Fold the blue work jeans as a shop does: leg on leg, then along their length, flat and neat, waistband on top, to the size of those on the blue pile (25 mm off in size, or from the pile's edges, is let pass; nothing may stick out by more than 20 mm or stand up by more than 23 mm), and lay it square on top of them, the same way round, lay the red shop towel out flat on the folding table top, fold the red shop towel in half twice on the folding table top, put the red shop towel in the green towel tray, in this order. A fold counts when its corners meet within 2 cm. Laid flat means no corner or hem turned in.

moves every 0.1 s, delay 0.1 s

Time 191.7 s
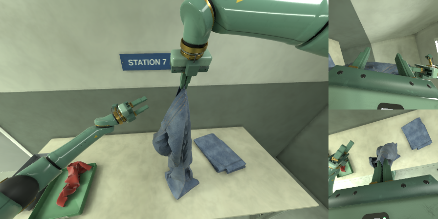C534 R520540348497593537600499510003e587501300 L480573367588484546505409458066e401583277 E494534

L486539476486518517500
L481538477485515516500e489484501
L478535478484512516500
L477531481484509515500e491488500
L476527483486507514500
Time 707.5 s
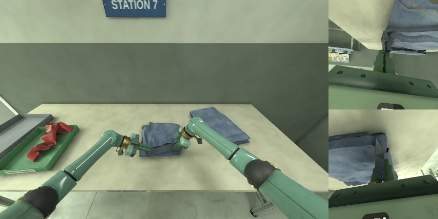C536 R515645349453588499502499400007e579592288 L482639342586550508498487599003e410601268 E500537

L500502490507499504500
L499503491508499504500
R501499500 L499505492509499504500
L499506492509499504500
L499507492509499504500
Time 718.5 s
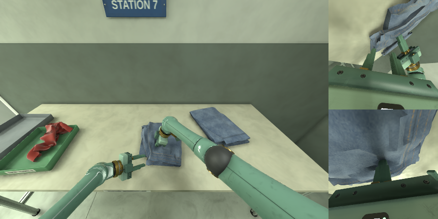C536 R488651356462593502502503400000e546583295 L475642329574544550499425566038e404610235 E500537

R497500495
R496500494
R495500494
hold
R499499499
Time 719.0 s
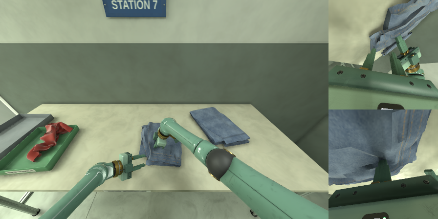C536 R486651353462593502502503400000e547585294 L475642329574544550499425566038e404610235 E500537

hold
hold
R500502500
R501504499
R501504499
R501504499
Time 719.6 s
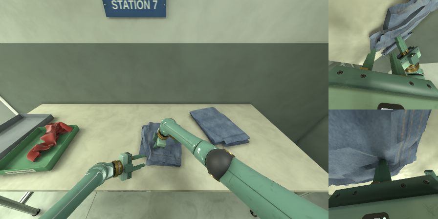C536 R486652353462593502502503400000e547585294 L475642329574544550499425566038e404610235 E500537

hold
hold
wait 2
R500501500
R500503499
R500503499
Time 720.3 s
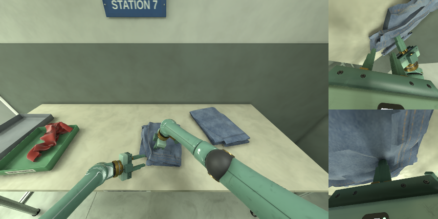C536 R487653353462593502502503400000e546585293 L475642329574544550499425566038e404610235 E500537

R500504499
hold
hold
hold
R500502499
R500503498
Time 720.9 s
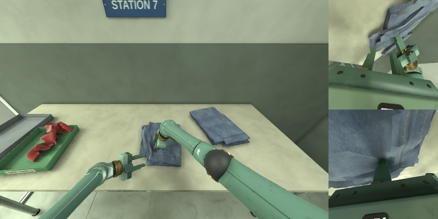C536 R486654353462593502502503400000e545585293 L475642329574544550499425566038e404610235 E500537

R499502496
R498502495
R499502495
R499502495
R498502495
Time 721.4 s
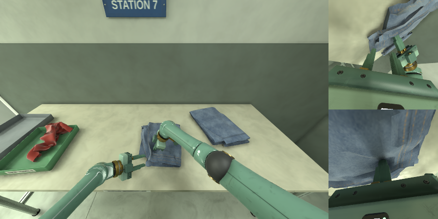C536 R486655352462593502502503400000e547586293 L475642329574544550499425566038e404610235 E500537

R497501495
R497501495
R497502495
R497501494
R497501494
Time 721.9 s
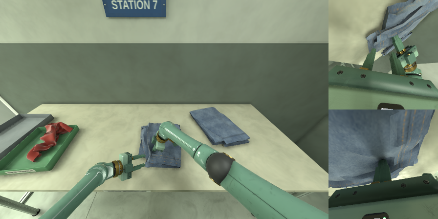C536 R485655350462593502502503400000e548588292 L475642329574544550499425566038e404610235 E500537

R498502495
hold
hold
hold
B497501500
B488504500
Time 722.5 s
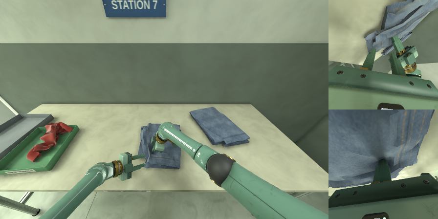C536 R484655349462593502502503400000e548588291 L475642329574544550499425566038e404610235 E500537

B475508500
B463512501
B455515501
B450516501
B451516501
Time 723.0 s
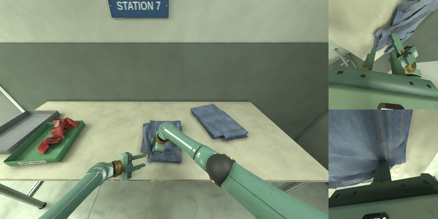C536 R484655349462593502502503400000e547588289 L475642329574544550499425566038e403610233 E500537

R500499500 B455515500
B462512500
B474508501
B487504501
hold
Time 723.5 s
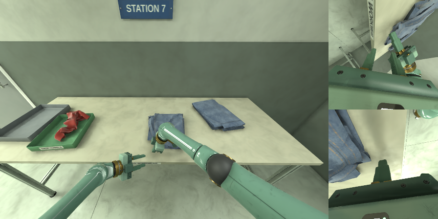C536 R484655349462593502502503400000e548588292 L475642330574544550499425566038e404610236 E500537

hold
hold
hold
L500499499
R500499500 L500499500
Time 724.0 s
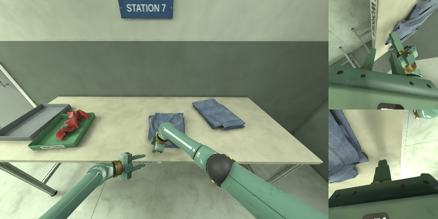C536 R484655349462593502502503400000e548588292 L475642329574544550499425566038e404610236 E500537

Re505508501 Le498505500
Re508513503 Le496509501
Re510517504 L500499500e495511501
R500498501e509517504 Le494512502
Re510519505 Le494514502
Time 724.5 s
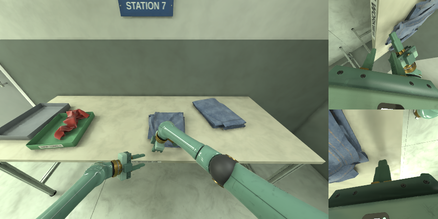C536 R484650347462593502502503400000e551590291 L475638328574544550499425566038e402609234 E500537

Re510520506 Le494516502
Re509521507 L501498500e494517503
Re509521507 Le494518504
Re508520508 Le494517504
Re507519508 Le494517505
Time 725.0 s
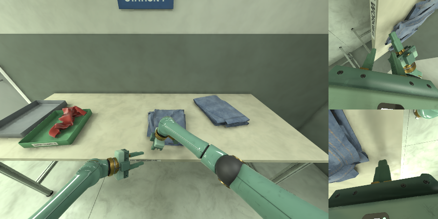C536 R484639344462593502502503400000e556590291 L475627324574544550500425566038e399608232 E500537

Re506518508 Le494516505
Re505516508 L500500500e495515505
R500500499e504514507 L500501499e496513504
R500501499e503512506 Le496511504
Re502509505 Le497509504
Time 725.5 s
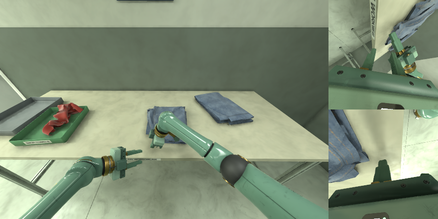C536 R484630340462593502502503400000e559589291 L475617320574544550499425566038e396605231 E500537

L501500500
hold
hold
hold
hold
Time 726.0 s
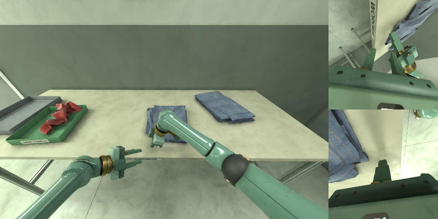C536 R484628339462593502502503400000e559588291 L475615320574544550499425566038e396604231 E500537

hold
R501498500 L500499501500499501492
R508488502503500500500 L500491509499497503500
R516478505506500499500 L500483518497494506493
R520475507507500499500 L502482524496493507500
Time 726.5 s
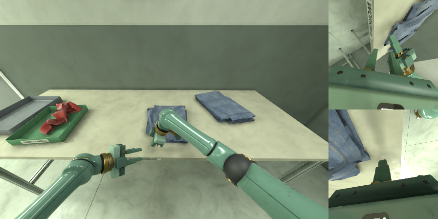C536 R487623340463593506502507400000e563587292 L475612323570548552500427568024e397605236 E500537

R520476508507500499500 L503486527496494507497
R520479508507500499500 L504490528497495506500e515503537
R520482508507501499500 L506492529497494506496
R522485512508501499500 L509493531497494506500
R523485517508500499500 L510494532497495506496
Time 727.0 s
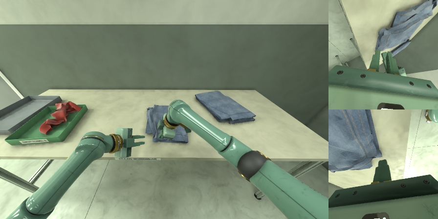C536 R498612345464591519501521402000e573585293 L478606339558559556500431573017e405604255 E500537

R524488519508500499500 L510496532497495506500
R524489520508500499500 L509497532497494506497
R524490522508500499500 L510498531497495505500e526493529
R524490524509501498500 L512499530497496504500
R521494525509501498500 L514500531497496504500
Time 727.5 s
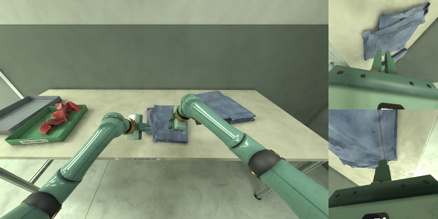C536 R511606356466588533502535407000e580582293 L484605356547568556500436577010e418600272 E500537

R518497526508500499500 L514501532498497504500
R516500528507500500500 L513502531499497504500
R514502530507501500500 L513504530498497504497
R514503531507501499500 L513504530498497504500
R514504531508500499500 L514505530498497503495
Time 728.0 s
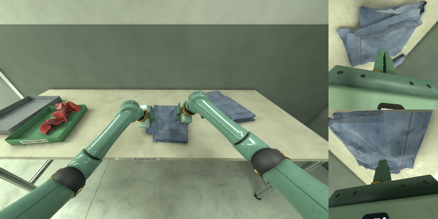C536 R519606372468584544502547412000e581581293 L491606373539574555501440580004e431592285 E500537

R512506529508500500500 L512506528498497503500
R509509527507501500500 L509506526499497503500
R505511524505501499500 L506508523499498503500
R501515521504500499500 L504513519499498502500
R500522517 L503522518
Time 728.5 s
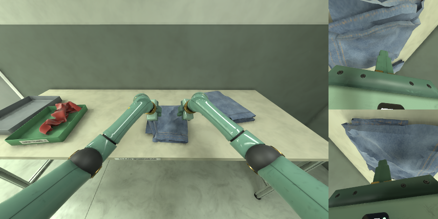C536 R523612386468579552502556417000e577580295 L495611387533577554500443582000e443582294 E500537

R500526513 L502528516
R500518507 L501519509501500500500
hold
hold
hold
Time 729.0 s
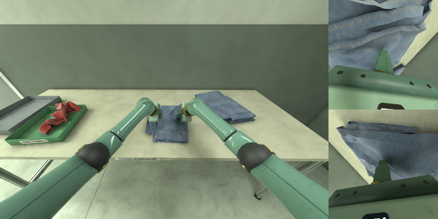C536 R523619390468579553502557418000e573580296 L496618391532577555500442582000e447580295 E500537

L500501500
hold
R500501499 L500501499
R499503500 L501502499
R499505500 L501504499
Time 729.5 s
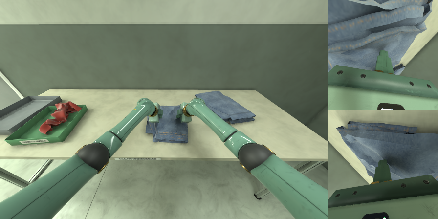C536 R523620390468579553502556418000e573580296 L496619391532577555500442582000e447580295 E500537

R499504499 L501504499
R500504498 L499505499
R500504499 L499504499
R500505499 L499504499
R499505499 L500504499
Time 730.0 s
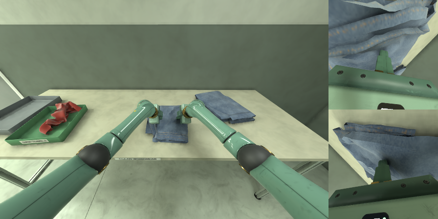C536 R523623389468579553502557418000e572581295 L496622391532577555500442582000e447581294 E500537

R499505499 L501505499
R499505499 L500505499
R500503499 L499503499
L499501499
R500500500
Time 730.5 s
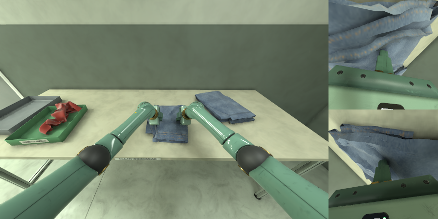C536 R523625389468579553502557418000e572582295 L496624391532577555500442581000e447582294 E500537

hold
hold
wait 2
R500502499 L500502500
R500504499 L500504500
R499503499
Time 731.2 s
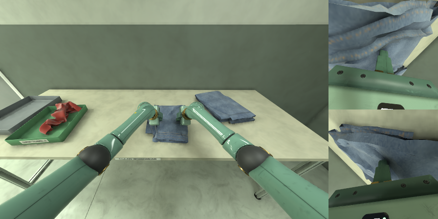C536 R523626389468579553502557418000e571582295 L496625391532577555500442581000e448582294 E500537

hold
hold
hold
R500502500 L499503500
R500505500 L499504500
R500506500 L500504500
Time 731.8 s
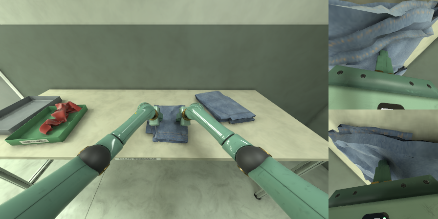C536 R523627389468579553502557418000e571582295 L496625391532577555500442581000e448582294 E500537

R500506500 L500504500
hold
hold
R501504500
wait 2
R501504496 L500504496
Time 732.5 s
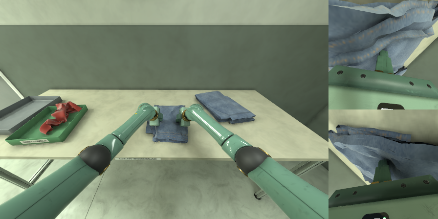C536 R523628390468578554502557418000e571582295 L496626392532577555500442581000e448582294 E500537

R501503492 L500504492
R500503490 L499503490
R500503490499500500500 L499503489
R500503491 L500503490
R500503491 L500504490
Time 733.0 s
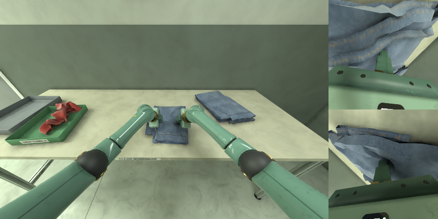C536 R523628385468578554501557418000e574585292 L496625387532577556500441581000e445586291 E500537

R500503490 L500504490
R501503490 L500504490
R501503491 L501503490
R501504491 L501503489
R500503490 L500503489
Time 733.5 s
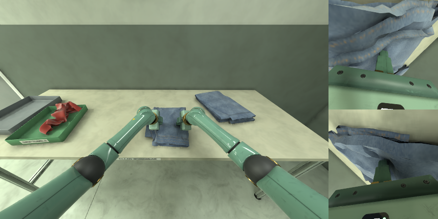C536 R523628381468578554501557418000e578588290 L496625383532577556500441581000e442590289 E500537

R500503490 L500503489
R500503490 L500504489
R501503490 L500504490
R501503490 L500503490
R501503490 L500504490
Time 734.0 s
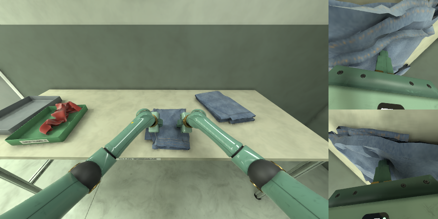C536 R523628377468578554501557418000e581590287 L496625378532577556500441581000e440593286 E500537

hold
L500503497
R500503499
hold
R500503498 L500503498
R501503494 L500503495
R501503490 L500503491
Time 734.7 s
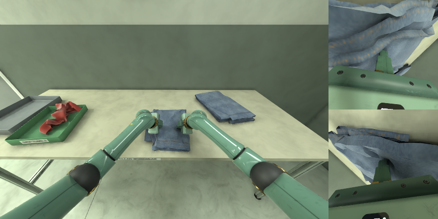C536 R523628375468578554501557418000e582591286 L496625377532577556500441581000e439594285 E500537

R501502489 L500504489
R501503489 L500504489
R500503489 L500503488
R500503489 L499503488
R500503489 L499503487
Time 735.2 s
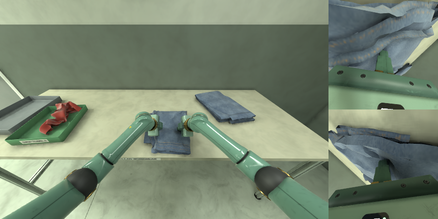C536 R523628370468578554501557418000e585593283 L496625372532577556500441581000e437598281 E500537

R501503489 L500503487
R501503489 L500504488
R500502489 L500504489
R500502489 L500503489
R500503489 L500503489
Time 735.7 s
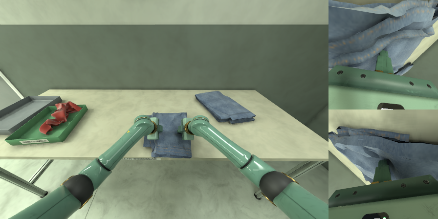C536 R523628364468578554501557418000e588595280 L496625366532576556500441581000e435600278 E500537

R500503489 L500503489
R500503489 L501503489
R500503489 L501503488
R500503488 L501503488
R501503488 L501504489
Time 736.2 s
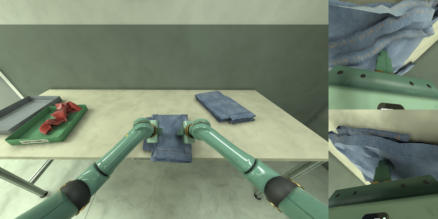C536 R523628359468578554501557418000e590596278 L496625361532577556500441581000e433603275 E500537

R501502489 L500504490
R500502493 L500503493
L500503496
hold
hold
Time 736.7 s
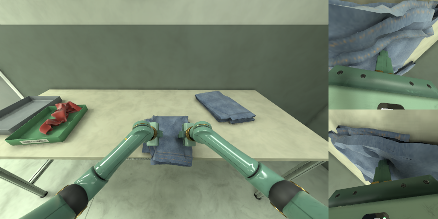C536 R523628356468578554501557418000e591597276 L497625358532577556500441581000e433604274 E500537

R500487498 L499489498
R500472497 L497475497
R500466495 L496468495
R500470493500500500514 L496470493500500500514
R500477492503500500506 L496477491502501499507
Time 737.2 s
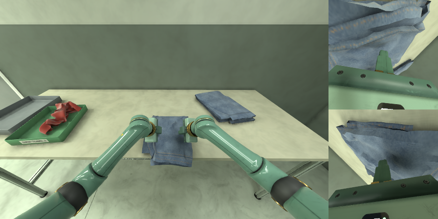C536 R523616354468578553502557418009e593593279 L495614356532577555500442581014e432602276 E500537

R499484490505499501500 L497485490505503498500e492505491
R498488484508498501505 L495490486508504497508
R498489478510498502511e510511481 L492491480509504496515
R497490472510498502500 L489492473510504495500
R497491470510498502505 L488493470510504496507
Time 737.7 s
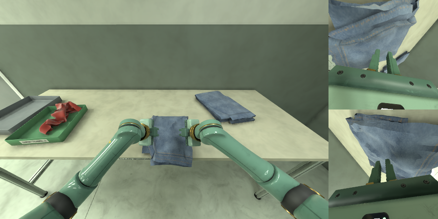C536 R523609344465569563502568427013e598597271 L491608347540566563501431572019e423606267 E500537

R496493467511498502500 L489492468510504496500
R496495467511498502505 L490492467510504496506
R496496469511498502500 L490494469510505495500
R496498472511498502503 L491496473510505495504
R496502473511498502500 L491499476510505496500
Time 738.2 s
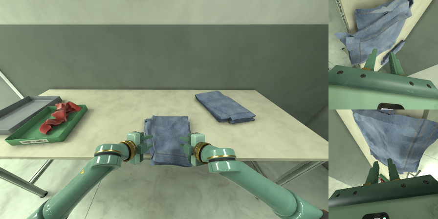C536 R521606328460554574502581442026e604602257 L486604330550550570500419558036e408609249 E500537

R496504473511498501503 L492502477511505497504
R494507473511497501500 L493507477512505497500
R493510475512497501503 L494512477512505498503
R493515475512498502500 L494515477512506498500
R493518475511498501503 L494518478512506497503
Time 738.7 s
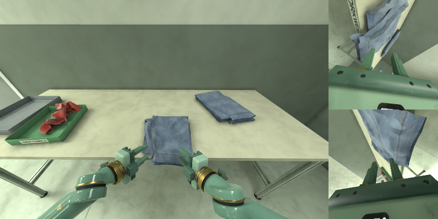C536 R518611314455536582501592460032e607605240 L482608317559533574501408540043e397605229 E500537

R491520476511497501500 L495521478512505497500
R491521478511497501500 L497522480512505497500
R494513487507498501500 L499514487
R498505495 L500505495502501499500
hold
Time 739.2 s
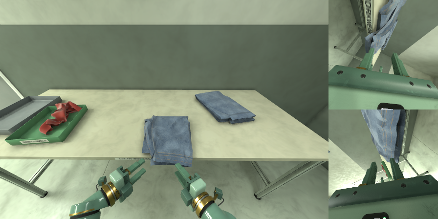C536 R515619305451524584501596473035e607607228 L481616309565519574500403525046e395603216 E500537

L500500501500500500500
R500500500 L500500500
R498503501502501500500 L499501499501501500500
R496507502504501500500 L499502499
R495508502505500500500 L498503498502502499500
